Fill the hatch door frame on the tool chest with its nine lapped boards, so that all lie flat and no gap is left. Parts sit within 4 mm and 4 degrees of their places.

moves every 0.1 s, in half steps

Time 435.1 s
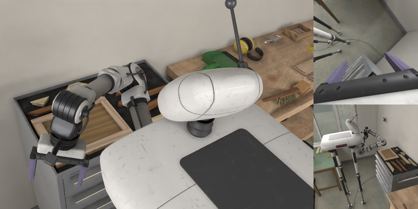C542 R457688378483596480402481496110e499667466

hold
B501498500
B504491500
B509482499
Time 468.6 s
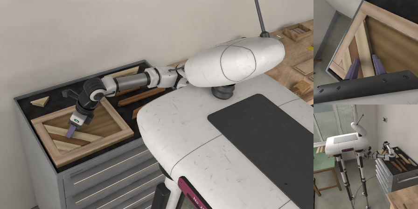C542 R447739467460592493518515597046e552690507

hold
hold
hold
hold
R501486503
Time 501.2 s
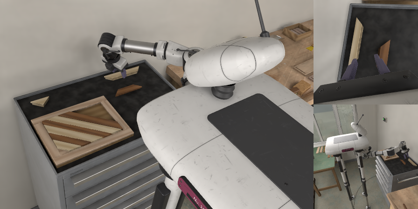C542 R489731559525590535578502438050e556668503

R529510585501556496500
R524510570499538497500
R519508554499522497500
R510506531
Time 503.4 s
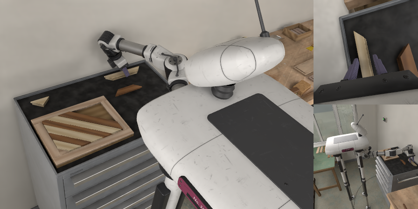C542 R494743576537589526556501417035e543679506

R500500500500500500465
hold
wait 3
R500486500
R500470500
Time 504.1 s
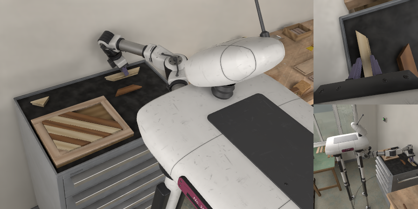C542 R494742576537589526556501417026e543679506

R503452495
R507446490
R506460492
hold
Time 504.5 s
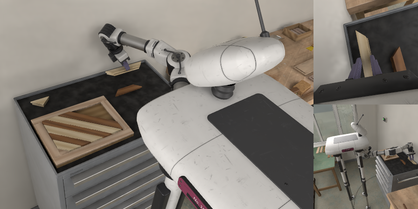C542 R495733575537589526556501417026e544674505

hold
hold
hold
R496496488500494500500
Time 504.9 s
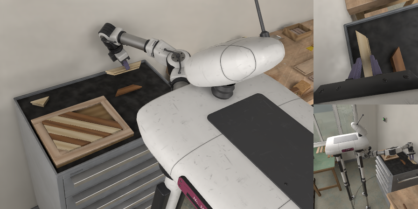C542 R495733575537589526556501417026e544674505

R489494473502484501500
R483488454503470502500
R478486441503458502500
R472484427502442504500
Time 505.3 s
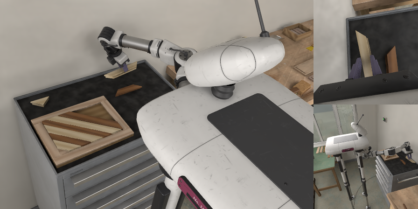C542 R492731567530589534571503429026e552670504

R471486419504432505500e577480483
R472488417503426507500e587510487
R470490421502422508500e584522487
R470492424500420507500e581524485
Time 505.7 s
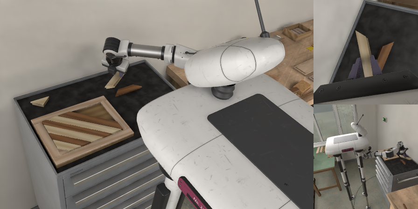C542 R486728551506589546596508472026e568669501

R470492424502420508500e573520482
R470496424499420509500
R471498426496420509500
R471498426496420509500
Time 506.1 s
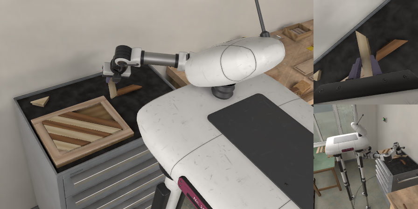C542 R479727536476588541595513527026e582674497

R472498425496420509500
R471500422494420508500
R470502421493422507500
R467506417491422506500
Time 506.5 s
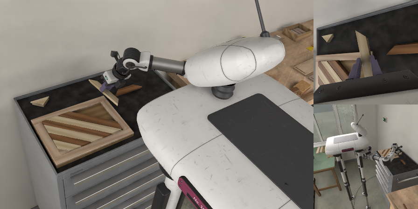C542 R473727520455587518566520572026e588683496

R467508414492426504500
R469512415492434504500
R472518420493444503500
R479522435494462501500
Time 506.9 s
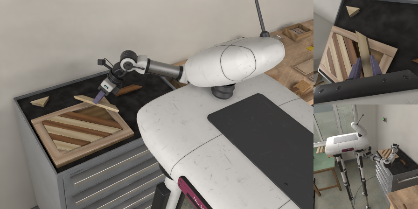C542 R467729503450586491526525593026e584693499

R484522453497480501500
R491514474500492500500
hold
hold
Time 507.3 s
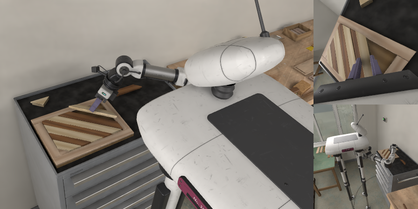C542 R465732497451586486517526595026e582695500

hold
R502510501
R502522504498500499500
R502526501
R500520500
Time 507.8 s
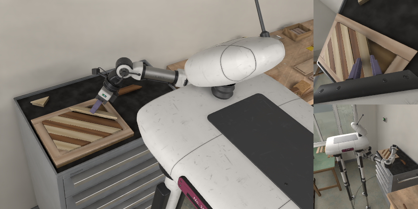C542 R465736497451586485517527595026e582697500

R499512497
R499504494
R499500494
hold
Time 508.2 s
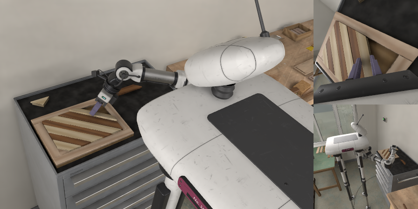C542 R465737496451586485517526595026e582697500

R501500503502500501500
R503500509503500499500
R503500509506500499500
R501502506508500498500
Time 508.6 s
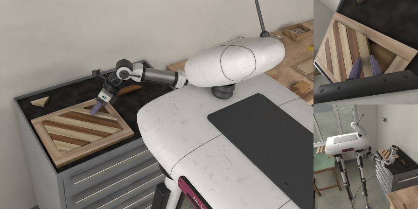C542 R465737497452587487517524595026e583697500

R499506502511500498500
R500508500511500498500
R500506500508502498500
hold
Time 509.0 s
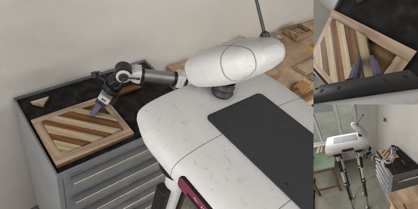C542 R465738497453588493518517597026e582695500

hold
hold
R499500502500500500514
R499502502500500500508
hold
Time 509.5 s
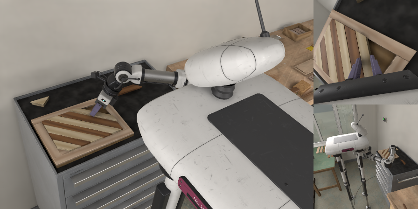C542 R465738497453588493518517597033e582694500

hold
hold
hold
hold
hold
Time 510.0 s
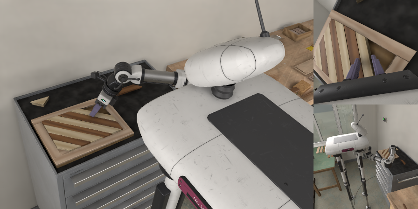C542 R465739497453588493518517597034e582694500

R500486500
R504472505500498500500
R518460527503490499500
R535456551504480498507
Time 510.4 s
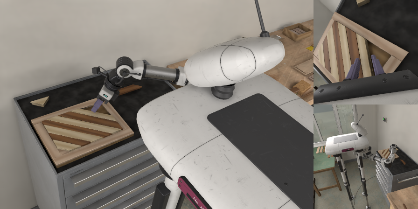C542 R467733501453588492514516598034e583693500

R550464576508468496500
R557478590509456494500
R561494595511450495500
R559502594512446496500
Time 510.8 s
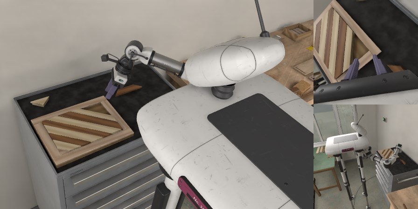C542 R479729518460590485484510598041e586694498

R562508594514446497500
R560510592513448499500
R558514589512454501500
R553516582510462500500
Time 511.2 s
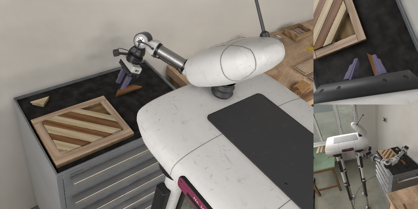C542 R492731537466592479452502587041e584696499

R542514566507474500500
R530510548506486499500
R516506526503494499500
hold
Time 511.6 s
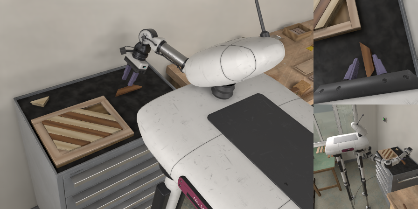C542 R497733545468592478443500582041e582697500

hold
hold
R501522503
R501542503
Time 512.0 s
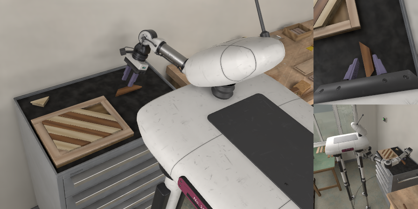C542 R497736545468592478443500582041e582697500

R501550503501500498500
R499538502
R500526500
R500516500
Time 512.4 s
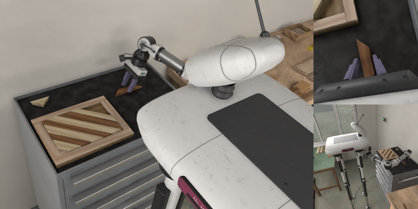C542 R497743545469593479443500582041e582701500

R500508500
hold
R500500500
R500500500500500500460
hold
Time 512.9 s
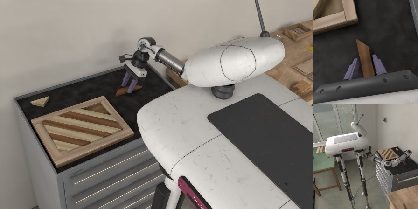C542 R497744545469593479443500582041e583702500

hold
hold
hold
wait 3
R500486500
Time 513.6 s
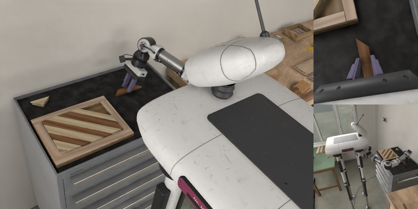C542 R497744545469593479443500582030e583702500

R500472500
R500452500
R500446500
R500462500
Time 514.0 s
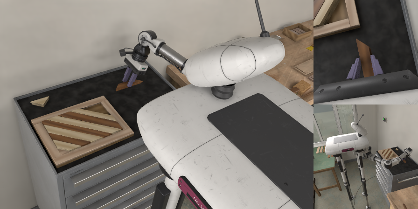C542 R497735545469593479443500582030e582698500

R500484500
hold
hold
hold
R492496487500506500500
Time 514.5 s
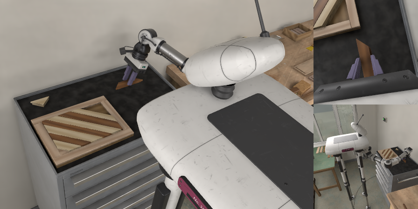C542 R497733545469593479444500583030e582697500

R482490473498512499500
R467482453495522497500
R451480437491532496500
R439480419486544495500
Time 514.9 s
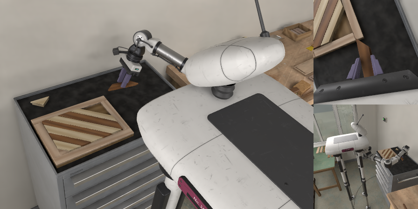C542 R489730535467593481459504591030e583695500

R433484410483554496500
R431488406481560496500
R431494406480560498500
R436504410483554500500e491490503
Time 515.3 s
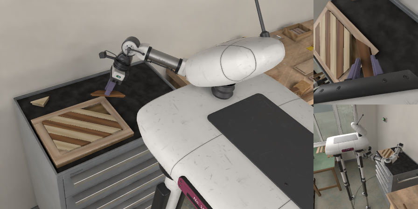C542 R475728516462591484499517598030e582691500

R442514419486544503500e487500505
R455522435489530502500
R469524454494516501500
R483516476497508501500
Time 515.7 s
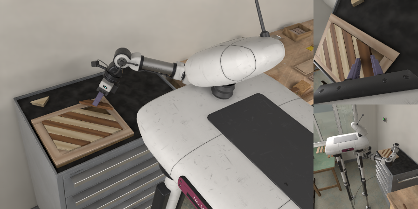C542 R467732504459590486517523596030e579691501

hold
R500500500
hold
hold
R500514500
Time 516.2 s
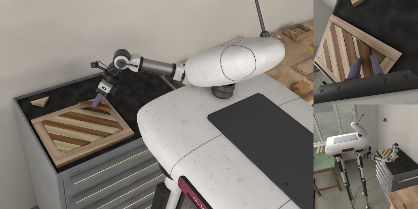C542 R466732504458590486518523596030e579691501

R502526501501498498500
R502528501
R500520500
R498510496
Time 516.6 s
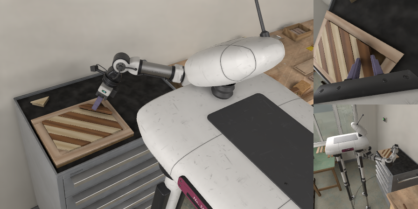C542 R466737504459590486517523596030e579693501

R499504494
R499500494
hold
R501500506502500501500
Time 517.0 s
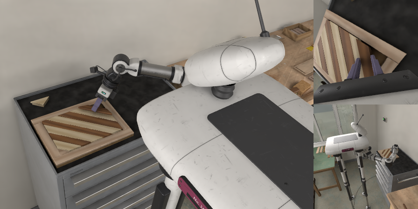C542 R466738503459590486517523596030e579693501

R502500511503500499500
R502500511506500499500
R501502506508500498500
R500506500508500498500
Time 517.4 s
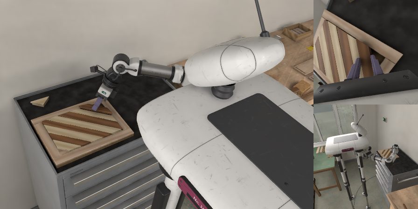C542 R466738505460591489517519597030e579692501

R500508500508502498500
R500506500
hold
hold
R500502500500500500514
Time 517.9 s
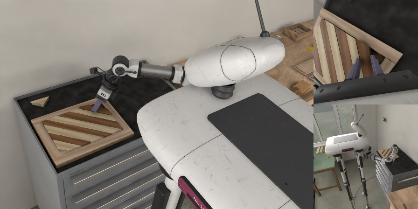C542 R466739504460591492518516597030e579691501

R500502500500500500508
hold
hold
R500500500
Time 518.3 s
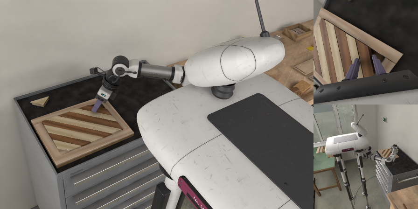C542 R466739505460591492518516597038e579691501

hold
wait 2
R498486499
R494472501500504500500
R475462505503522499500
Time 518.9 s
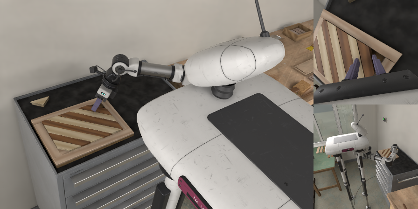C542 R466736505460591493519516597038e579690501

R452460506503544499513
R435468506506564499500
R431478508506578499500
R431488508507586497500
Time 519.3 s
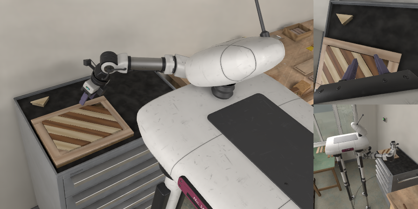C542 R457730506461592508549513586048e567677503

R436492509505588496500
R437496507505590496500e377454498
R440498510504590498500e371496501
R440502510502590497500e369512497
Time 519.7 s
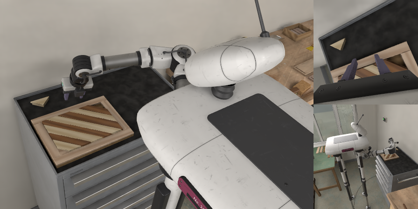C542 R442729508479592533593509535051e542668503

R440504510503590495500e363506483
R439504507502590494500
R438504506502588494500
R437508507499588494500e366512451
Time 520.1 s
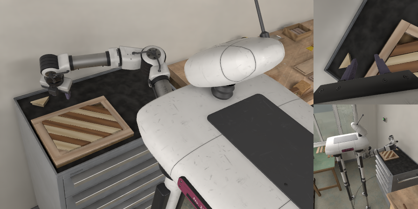C542 R431730510503592539598505481051e515670498

R434510508499586494500
R433510510498578496500
R436510509499568497500
R443510509499550497500
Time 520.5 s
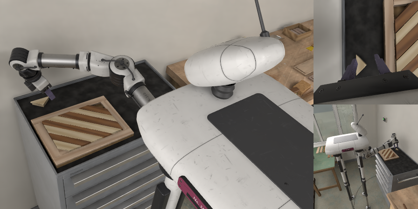C542 R417732512529592528568501426051e489676485

R455510505500530500500
R475506505500512500500
hold
hold
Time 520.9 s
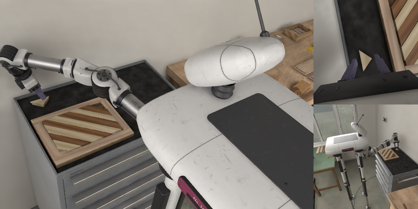C542 R411733513533591523557500418051e478681476

hold
hold
R499522502
R498542503
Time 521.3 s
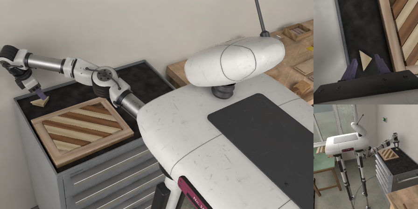C542 R411734513533591523557500418051e478681477

R499548504500502500500
R499538502
R500524500
R500516500
